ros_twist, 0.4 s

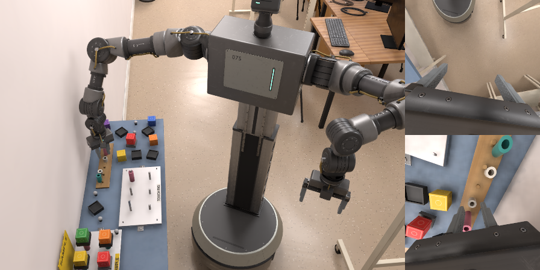R 322 -614 59, 0 0 -100, 85 -52 0, 36. L 465 351 371, 0 0 -100, 0 100 0, 110. Base. Camera 1271 253 1359, -67 -26 -70, -38 93 2

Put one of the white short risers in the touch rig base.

right_twist: {linear: {x: -0.002, y: -0.001, z: -0.008}, angular: {x: 0.00, y: 0.00, z: 0.00}}
right_gripper: {position: 0.036}
left_twist: {linear: {x: 0.000, y: 0.000, z: 0.000}, angular: {x: 0.00, y: 0.00, z: 0.00}}
left_gripper: {position: 0.110}
cmd_vel: {linear: {x: 0.000, y: 0.000}, angular: {z: 0.000}}
